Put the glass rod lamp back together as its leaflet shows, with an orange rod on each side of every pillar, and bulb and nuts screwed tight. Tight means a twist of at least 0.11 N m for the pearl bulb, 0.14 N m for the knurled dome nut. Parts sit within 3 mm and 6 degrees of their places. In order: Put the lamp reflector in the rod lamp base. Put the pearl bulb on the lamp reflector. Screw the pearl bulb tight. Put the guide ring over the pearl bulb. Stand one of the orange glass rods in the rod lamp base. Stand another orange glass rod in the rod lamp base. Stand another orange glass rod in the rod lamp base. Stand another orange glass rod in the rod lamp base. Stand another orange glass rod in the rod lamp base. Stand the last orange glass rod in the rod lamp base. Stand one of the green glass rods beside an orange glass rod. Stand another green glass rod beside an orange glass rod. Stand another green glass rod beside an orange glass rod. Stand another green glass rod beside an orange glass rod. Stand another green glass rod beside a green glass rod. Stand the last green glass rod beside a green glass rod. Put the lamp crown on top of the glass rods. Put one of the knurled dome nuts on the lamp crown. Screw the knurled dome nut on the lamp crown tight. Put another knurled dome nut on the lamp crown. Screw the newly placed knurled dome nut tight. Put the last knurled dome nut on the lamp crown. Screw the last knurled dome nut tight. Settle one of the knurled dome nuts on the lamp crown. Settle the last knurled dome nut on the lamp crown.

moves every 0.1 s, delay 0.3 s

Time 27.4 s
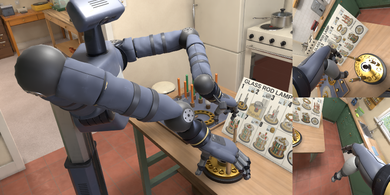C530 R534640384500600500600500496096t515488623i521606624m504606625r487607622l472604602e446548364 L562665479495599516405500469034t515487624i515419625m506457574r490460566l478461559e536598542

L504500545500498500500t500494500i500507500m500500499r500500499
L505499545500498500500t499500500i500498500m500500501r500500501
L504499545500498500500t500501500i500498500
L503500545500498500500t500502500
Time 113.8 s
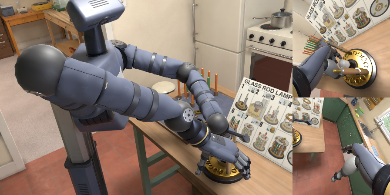C530 R534640384500600500600500496096t515488623i521606624m504606625r487607622l472604602e446548364 L561697470488599508444500417026t515482624i515424625m506457574r490460566l479461559e531632521

L500501500500492500500
L500500500500495500500
hold
hold
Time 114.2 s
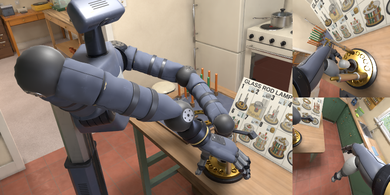C530 R534640384500600500600500496096t515488623i521606624m504606625r487607622l472604602e445549364 L561698471487599505459500409026t515482624i515424625m506457574r490460566l479461559e530634518

Lt500496500i500504500
Lt500495500i500505500
hold
Lt500496500i500505500
Lt500496500i500505500
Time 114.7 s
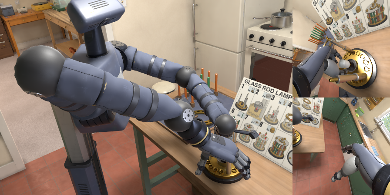C530 R534640384500600500600500496096t515488623i521606624m504606625r487607622l472604602e445549364 L561698471486599505461500408023t515479624i515427625m506457574r490460566l479461559e530634518

Li500505500
Lt500496500i500505500
Lt500500499i500502500
Lt500496499i501506499m500500499
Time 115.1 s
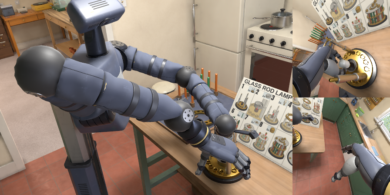C530 R534640384500600500600500496096t515488623i521606624m504606625r487607622l472604602e445549364 L561698471486599505461500408016t515475624i515431626m506457574r490460566l479461559e530634518

Lt501491498i502510497m500500497r500500497l500500498
Lt501489498i502512497l501500497
Lm500500497r500500497
Lt501489498m500500497r500500497l501499497
Lm500500497r500500497
Lm500500497l500500498
Li501512497m500500497r500500497l500500498
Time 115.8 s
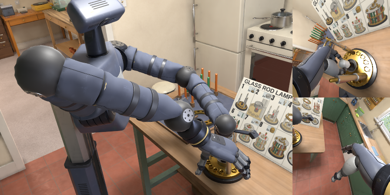C530 R534640384500600500600500496096t515488623i521606624m504606625r487607622l472604602e445549364 L561698471486599505461500408014t515474624i516433625m506457571r490460563l479461557e530634518

L500499500500502500500
L500499500500505500500m500500497r500499497l500499498
L500500500500507500500
L500500500500509500500
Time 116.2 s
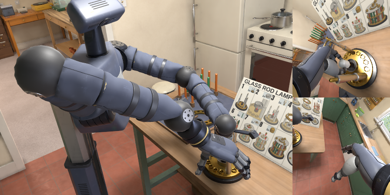C530 R534640384500600500600500496096t515488623i521606624m504606625r487607622l472604602e445549364 L561698471486599505461500408014t515473624i515433625m506456567r490460559l479460554e530634518

L500499499500512500500m500499498r500499499l500499499
L499499499500514499500
L499499499500516499500
L500499499500516500500m500499499r499499499l500499499
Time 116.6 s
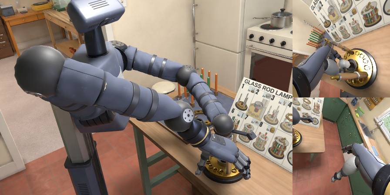C530 R534640384500600500600500496096t515488623i521606624m504606625r487607622l472604602e445549364 L561698471487599507450500413014t516473624i515433625m506456565r490459557l479460552e531633520

L499499499500516500500
L499499499500516500500
L499500499500516500500
L499500500500516500500
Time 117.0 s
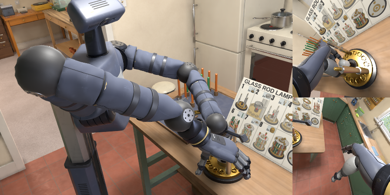C530 R534640384500600500600500496096t515488623i521606624m504606625r487607622l472604602e445549364 L561697471490599510431500427015t516473624i515432626m506455563r490458556l478458551e532630524

L499500500500516500500e502497511
L500500500500516500500
L500500499500516500500
L500499499500516500500
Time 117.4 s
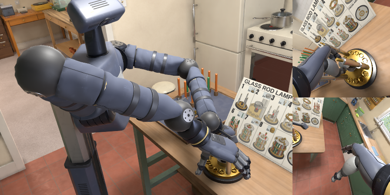C530 R534640384500600500600500496096t515488623i521606624m504606625r487607622l472604602e446548364 L561698471492599512416500446015t516473624i515432626m506455562r490458556l478458551e533628529

L500499499500516500500
L500500499500516500500
L499500499500516500500
L499500500500515500500
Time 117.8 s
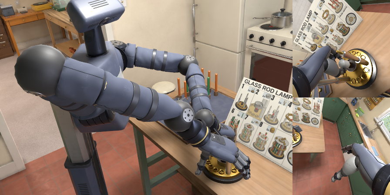C530 R534640384500600500600500496096t515488623i521606624m504606625r487607622l472604602e446548364 L561698471496599514405500468015t515473624i515432626m506455562r490458556l478458551e534626534

L499500500500515500500
L499500499500516500500
L500500499499516500500
L499500499499516500500
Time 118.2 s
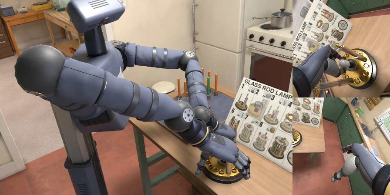C530 R534640384500600500600500496096t515488623i521606624m504606625r487607622l472604602e446548364 L561698471499599515400500492015t515473624i515432626m506455562r490458556l478458551e535623538

L499500499500516500500
L499500499500516500500
L499500499500516500500
L499500499500516500500
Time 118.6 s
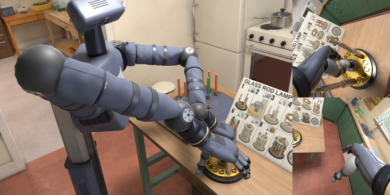C530 R534640384500600500600500496096t515488623i521606624m504606625r487607622l472604602e446548364 L561698471503599515401500516015t515473624i515432626m506455562r490458556l478458551e535620544

L500499500500516500500
L499499500499516500500
L499499500499516500500
L499499499500516500500e499497511
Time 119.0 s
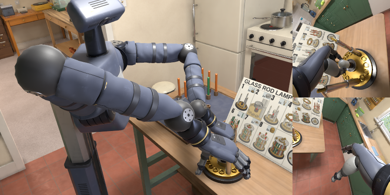C530 R534640384500600500600500496096t515488623i521606624m504606625r487607622l472604602e446548364 L561698470506599514408500539015t514473624i515432626m506455562r490458556l478458551e535617549

L499499499500516500500
L499499499500516500500
L500499499500516500500
L500499499500516500500
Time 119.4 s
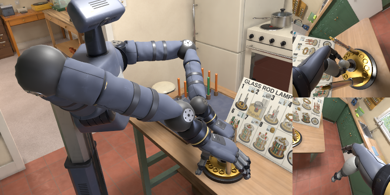C530 R534640384500600500600500496096t515488623i521606624m504606625r487607622l472604602e445549364 L561698471510599512420500560015t515474624i515433625m506455562r490458556l478458551e534615554

L499499500500515500500
L498500500499514500500
L499500500499512501500
L498499500500510501500
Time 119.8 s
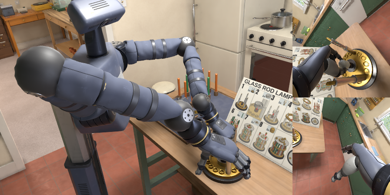C530 R534640384500600500600500496096t515488623i521606624m504606625r487607622l472604602e445549364 L561698470512599510437500578015t515474624i515433625m506455562r490458556l478458551e534611556

L499499500500508500500
L499499499500505500500
L499499500500502500500
hold
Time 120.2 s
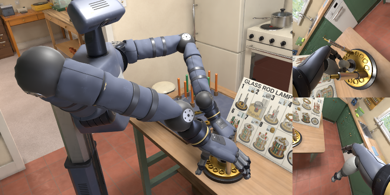C530 R534640384500600500600500496096t515488623i521606624m504606625r487607622l472604602e445549364 L561698471513599507451500587015t515474624i515433625m506455562r490458556l478458551e534608557

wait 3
Lt500494499i501506499
Lt500501500i500501500
Lt500502500i500498500
Lt500503500i500497500
Lt500503500i500496500
Lt500507500i500493500m500501503r500501502l500501501
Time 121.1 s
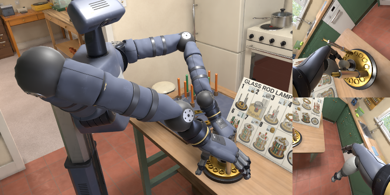C530 R534640384500600500600500496096t515488623i521606624m504606625r487607622l472604602e445549364 L560698470513599506454500589017t514475625i515432626m506455562r490458556l478458551e534607557

Lt500505500m500501506r501503503l501502505
Lt501504500r500501506l500502503
Lt501501500m500500506r500501504l501502506
Lm500500506r500500503
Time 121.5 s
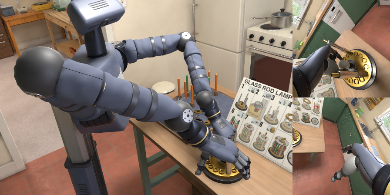C530 R534640384500600500600500496096t515488623i521606624m504606625r487607622l472604602e445549364 L560697470513599506454500589024t514480625i515427626m506455564r490458557l478458551e534607557

Lr500500502l501501504
Lm500501503r500500502
Lr500500502l500500502
Lm500500501r500500502
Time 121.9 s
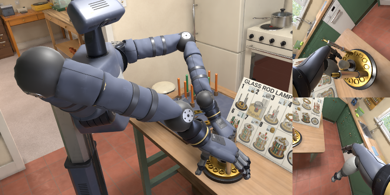C530 R534640384500600500600500496096t515488623i521606624m504606625r487607622l472604602e445549364 L560697470513599506454500589027t515482625i515424626m506456572r490460562l479461558e534607557

Lr500500502
L500499500500499500500
L500499500500496500500r500500501
L499500500500492500500
L499501500500489500500
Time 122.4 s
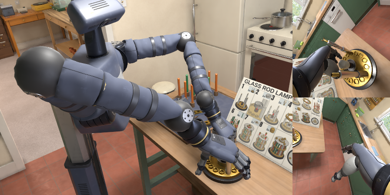C530 R534640384500600500600500496096t515488623i521606624m504606625r487607622l472604602e445549364 L560697470513599507454500589027t515482625i515424626m506456574r490460565l479461560e534607557

L500500500500486500500
L501500500500484500500
L500500499500482500500
L500499499500481500500
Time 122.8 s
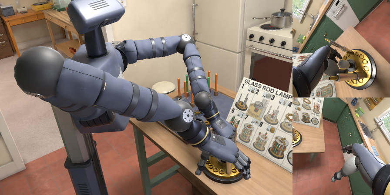C530 R534640384500600500600500496096t515488623i521606624m504606625r487607622l472604602e445549364 L560697471512599509440500580027t515482625i515424626m506456574r490460566l479461560e534611557

L500500500500482500500
L501500499500482500500
L500500499500481500500
L500500499501481500500
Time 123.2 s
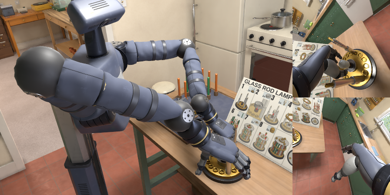C530 R534640384500600500600500496096t515488623i521606624m504606625r487607622l472604602e445549364 L560697471509599511421500561027t515482625i515424626m506456574r490460566l479461560e534616554

L500500499501482500500
L501500500500482499500
L501500501500482499500
L500501500500481500500
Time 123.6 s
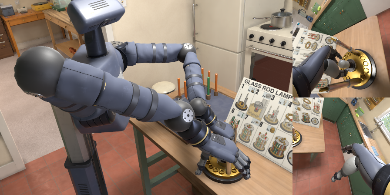C530 R534640384500600500600500496096t515488623i521606624m504606625r487607622l472604602e445549364 L560697470505599514407500536027t515482625i515424626m506456574r490460566l479461560e535620548

L500501500500481500500
L501500500501482500500
L501500500501482500500
L500500499500482500500
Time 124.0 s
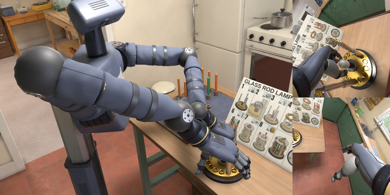C530 R534640384500600500600500496096t515488623i521606624m504606625r487607622l472604602e445549364 L560698470502599514400501508027t515482625i515424626m506456574r490460566l479461560e535623542

L501500500500481500500
L501500500500481500500
L500500500500482500500
L500499500500482500500
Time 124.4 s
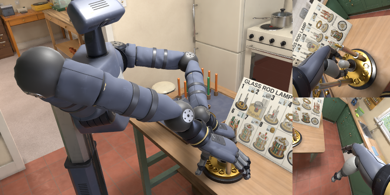C530 R534640384500600500600500496096t515488623i521606624m504606625r487607622l472604602e445549364 L561697470497599514402500480027t515482625i515424626m506456574r490460566l479461560e534626536

L500499500500482500500
L500500501500481500500
L501500501500481500500
L501500501501482500500
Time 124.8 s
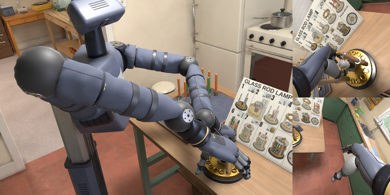C530 R534640384500600500600500496096t515488623i521606624m504606625r487607622l472604602e445549364 L561697470494599513410500457027t515482625i515424626m506456574r490460566l479461560e534628531

L500500501500482500500
L500500501500482500500
L500499501500482500500
L500500501500482500500
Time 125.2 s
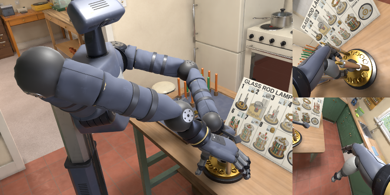C530 R534640384500600500600500496096t515488623i521606624m504606625r487607622l472604602e445549364 L561697470491599511425500433027t515482625i515424626m506456574r490460566l479461560e533630526

L500500501500483500500
L501500501500485500500
L500500500500488500500
L500500500500492500500
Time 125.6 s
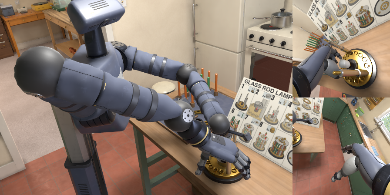C530 R534640384500600500600500496096t515488623i521606624m504606625r487607622l472604602e445549364 L561697471488599508446500416027t515482625i515424626m506456574r490460566l479461560e531632521

L500500500500496500500
hold
L499500500
hold
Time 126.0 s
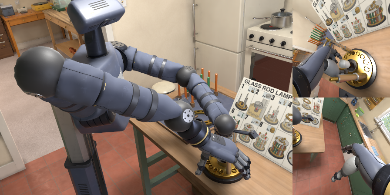C530 R534640384500600500600500496096t515488623i521606624m504606625r487607622l472604602e445549364 L561697471487599506461500408027t515482625i515424626m506456574r490460566l479461560e530634518

hold
Lt500494500i500506500
hold
Li500506500
Lt500495500i500507500
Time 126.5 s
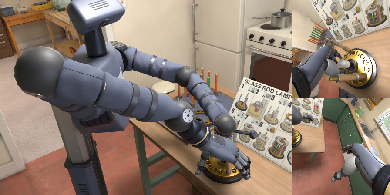C530 R534640384500600500600500496096t515488623i521606624m504606625r487607622l472604602e445549364 L561697470487599506461500408027t515482625i515424626m506456574r490460566l479461560e530634518

Lt500495500i500506500
Li500504500
Lt500499499i501504499
Lt500495499i501508498m500500499r500500499l500500499
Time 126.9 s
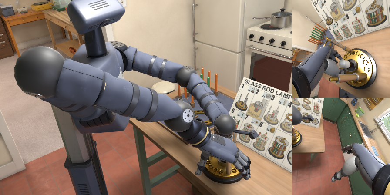C530 R534640384500600500600500496096t515488623i521606624m504606625r487607622l472604602e445549364 L561697471487599506461500408017t515476625i515431626m506456574r490460566l479461560e530634518

Lt501491498i502512497m500500497r500500497l501500497
Lt501488497i502514496
Lm500500497r500500497
Lt501488497m500500497r500500497l501500497
Lm500500497
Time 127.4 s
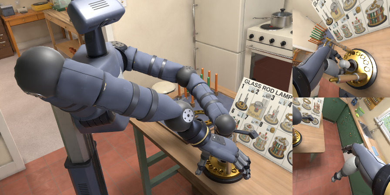C530 R534640384500600500600500496096t515488623i521606624m504606625r487607622l472604602e445549364 L561697471487599506461500408014t515474624i515433626m506456571r490460563l479461557e530634518

Lm500500497r500500497
Lm500500497r500499497l500500498
hold
L500500499500503500500m500500497r500499497l500500498
L500500499500506500500
L500499499500508500500m500500497r500499498l500499499e500501504
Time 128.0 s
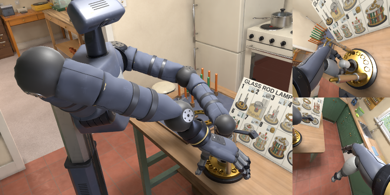C530 R534640384500600500600500496096t515488623i521606624m504606625r487607622l472604602e445549364 L561698471487599506461500408014t515474624i515433626m507456567r490460559l479461554e530634518

L500499499500511500500
L500499499500514500500
L500499499500515500500t501489498m500499499r499499499l500499499
L500500499500516500500
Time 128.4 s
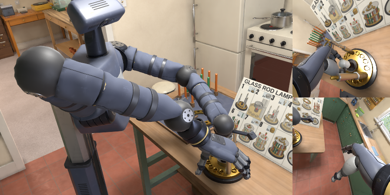C530 R534640384500600500600500496096t515488623i521606624m504606625r487607622l472604602e445549364 L561697471487599507452500412014t515473624i515433626m507456564r490459557l479460552e530634520

L500500499500516500500
L500500499500516500500
L500500499500516500500
L499500499500516500500
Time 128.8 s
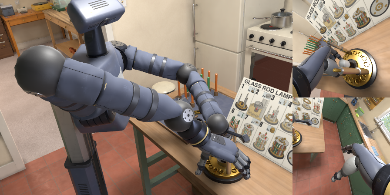C530 R534640384500600500600500496096t515488623i521606624m504606625r487607622l472604602e445549364 L561698471489599510433500426014t515473624i515432626m507455563r490458556l478459551e532632523

L499500499500516500500
L499500499499516500500
L499500499499516500500
L499500498500516500500
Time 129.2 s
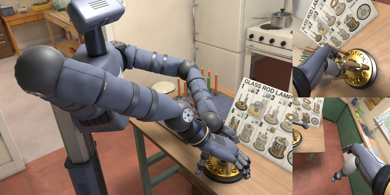C530 R534640384500600500600500496096t515488623i521606624m504606625r487607622l472604602e445549364 L561698471491599512419500441014t515473624i515433626m507455563r490458556l478459551e533630527

L499500498500516500500e501497511
L499500498500516500500
L499500499500516500500
L499500499500516500500
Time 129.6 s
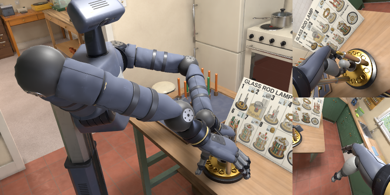C530 R534640384500600500600500496096t515488623i521606624m504606625r487607622l472604602e446548364 L561698470495599514406500465014t515473624i515432626m507455563r490458556l478459551e534627533

L499500499500516500500
L499500499499516500500
L499500499499516500500
L499499499500516500500
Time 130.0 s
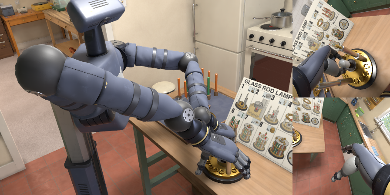C530 R534640384500600500600500496096t515488623i521606624m504606625r487607622l472604602e446548364 L561698471499599515401500489014t515473624i515432626m507455563r490458556l478459551e535624538

L499499499500516500500
L499499499500516500500
L499499499500516500500
L499499499500516500500
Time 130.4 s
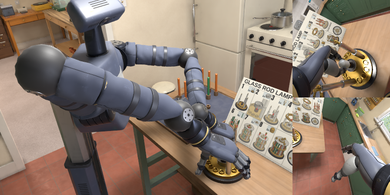C530 R534640384500600500600500496096t515488623i521606624m504606625r487607622l472604602e446548364 L561698471502599515401500513014t515473625i515432626m507455563r490458556l478459551e535621543

L499499499499516500500
L499499499499516500500
L499499499500516500500
L499499499500516500500
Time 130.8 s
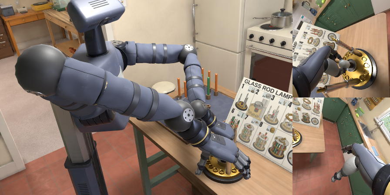C530 R534640384500600500600500496096t515488623i521606624m504606625r487607622l472604602e446548364 L561698471506599514407500537014t515473625i515433626m507455563r490458556l478459551e535618549

L499499499500516500500
L499500499500516500500
L499500499499516500500
L499499499499516500500t503488497r500499500l500499500
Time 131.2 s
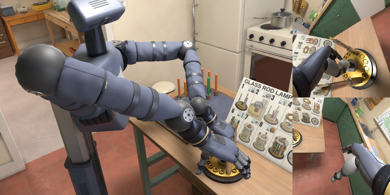C530 R534640384500600500600500496096t515488623i521606624m504606625r487607622l472604602e446548364 L561698471509599512418500558015t515474625i515433625m507455563r490458556l478459551e534615553

L499499499500516501500
L499499499500515501500
L499499499500513500500
L499499499500511500500
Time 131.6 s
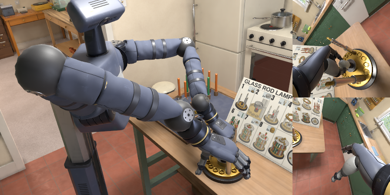C530 R534640384500600500600500496096t515488623i521606624m504606625r487607622l472604602e446548364 L561698471512599510435500576015t515474625i515433625m507455563r490458556l478459551e534612556

L498499499499509500500
L498499499499506500500
L499499499500504500500
hold
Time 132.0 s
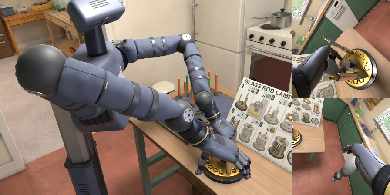C530 R534640384500600500600500496096t515488623i521606624m504606625r487607622l472604602e446548364 L561698470513599508450500587015t515474625i515434625m507455563r490457556l478458551e534608557

hold
hold
hold
hold
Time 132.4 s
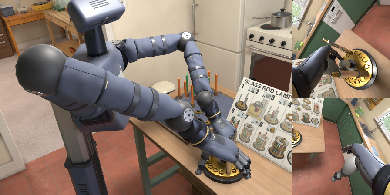C530 R534640384500600500600500496096t515488623i521606624m504606625r487607622l472604602e446548364 L561698470514599507455500589015t515474625i515434625m507455563r490457556l478458551e534607556

Lt501494499i500506499
Lt499500500i500501500
Lt500502500i500498500
Lt500503500i500497500
Lt501503500i500496500
Lt501507500i500493500m500501503r500501502l500501501
Lt500505500i500494500m500501507r500503503l500500503
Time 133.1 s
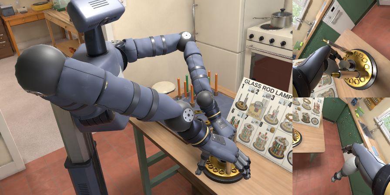C530 R534640384500600500600500496096t515488623i521606624m504606625r487607622l472604602e446548364 L560697470514599506455500589018t514477625i515432626m507455563r490457556l478458551e534607556

Lm500502507r500502506l500501504
Lm500501507r500501504l501503504
Lm500500505r500500503l501502505
Lr500500502
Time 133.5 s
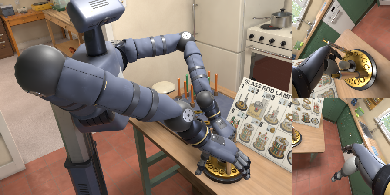C530 R534640384500600500600500496096t515488623i521606624m504606625r487607622l472604602e446548364 L560697470514599507455500589026t515482625i515426626m507456565r490458558l478459552e534607556

Lt500499500m500499502r500500502
Lr500500502l500500502
Lr500500502
Lr500500502
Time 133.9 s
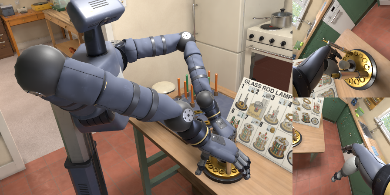C530 R534640384500600500600500496096t515488623i521606624m504606625r487607622l472604602e446548364 L560697470514599507455500589027t515483625i515424626m507457573r490460563l478461558e534607556

Lr500500502
Ll501500500
L500500500500498500500
L500500500500496500500
L499500500500492500500
L500500500500489500500
L500500500500486500500
